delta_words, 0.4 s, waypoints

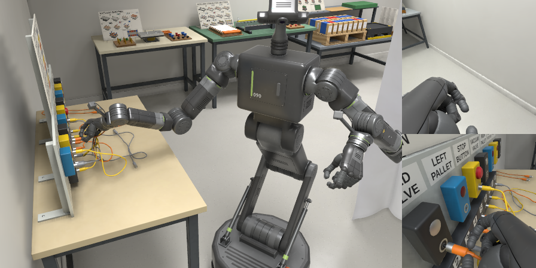R -508 712 1259, -63 72 -30, -44 -1 90, 1, tips 17 36 107, 21 60 108, 6 45 64, -10 43 57, -21 42 51. L 368 646 857, -56 83 5, 10 1 99, 11, tips 17 -28 107, 17 -66 108, 7 -43 74, -10 -41 66, -21 -40 59. Base. Camera 880, -1 48 88, 100 2 0

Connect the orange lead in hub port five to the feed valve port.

R left 5 up 1 near 3 cw 2 close 1t502516489i500486492m500500501r500500500l500500500 L right 0 tipaway 0 open 1t501501500i500500500m500500500r500500501l500500499 B500500500
